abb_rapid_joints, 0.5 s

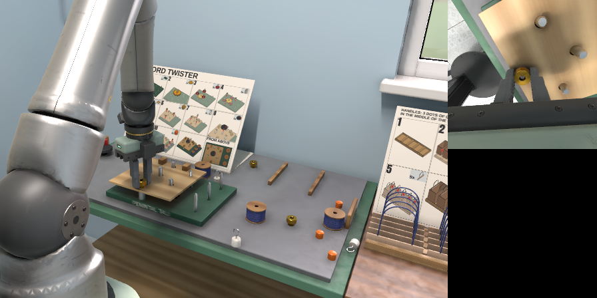R joints -7 32 19 114 -18 37 -32, 469 177 80, 0 -1 -100, 94 -34 0, 22. Torso joints 480. Base. Camera -250 -387 539, 84 40 -38, 44 -89 5
MoveAbsJ [-7.0,32.4,19.3,114.0,-18.1,36.9,-31.6], vmax, fine, tool0;
g_MoveTo 22.4;
Set_torso [479.8];
Set_base [0.0,0.0,0.0];

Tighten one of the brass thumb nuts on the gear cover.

MoveAbsJ [-19.5,30.9,3.8,114.2,-3.9,35.3,18.2], vmax, fine, tool0;
g_MoveTo 0.4;
Set_base [-0.1,0.0,0.0];
